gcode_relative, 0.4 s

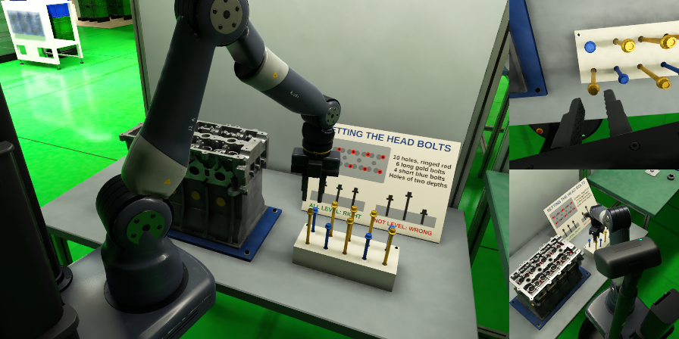R 461 -155 210, 0 0 -100, 41 -91 0, 27. Base. Camera -267 -494 718, 71 51 -48, 58 -81 1

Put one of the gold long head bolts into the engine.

G91 G1 X-0.1 Y0.7 Z-17.5
